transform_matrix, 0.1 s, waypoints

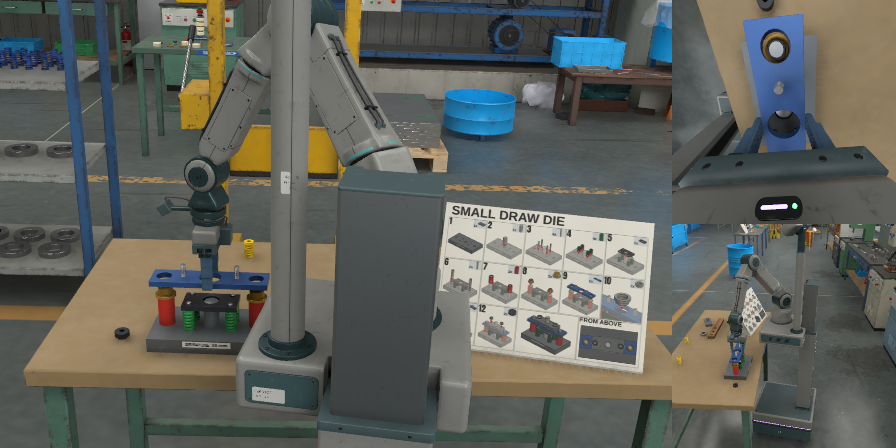R 263 382 137, 0 0 -100, 99 13 0, 58. Base. Camera -1068 -55 809, 92 13 -37, 15 -99 3
matrix: -0.134 0.991 -0.004 0.263 0.991 0.134 0.000 0.382 0.001 -0.004 -1.000 0.137; gripper: 0.058
base: 0.000 0.000 0.000

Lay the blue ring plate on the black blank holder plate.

matrix: -0.123 0.992 0.003 0.263 0.992 0.123 0.003 0.382 0.002 0.004 -1.000 0.123; gripper: 0.048
